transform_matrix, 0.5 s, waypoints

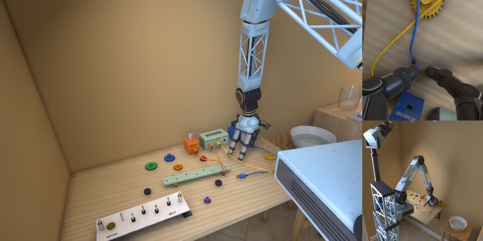R 637 66 33, 10 -15 -98, -52 84 -18, 7, tips 0 -17 174, 30 120 161, 0 14 177, -30 120 161. Camera -198 491 610, 90 -9 -43, -14 -99 -7
matrix: -0.850 -0.517 0.100 0.637 -0.526 0.838 -0.147 0.066 -0.008 -0.177 -0.984 0.033; gripper: 0.007; thumb: 0.000 -0.017 0.174; index: 0.030 0.120 0.161; middle: 0.000 0.014 0.177; ring: -0.030 0.120 0.161

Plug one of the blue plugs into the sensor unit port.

matrix: -0.850 -0.523 0.065 0.648 -0.527 0.843 -0.105 0.047 0.000 -0.124 -0.992 0.024; gripper: 0.001; thumb: 0.000 -0.020 0.176; index: 0.030 0.122 0.159; middle: 0.000 0.016 0.178; ring: -0.030 0.122 0.159
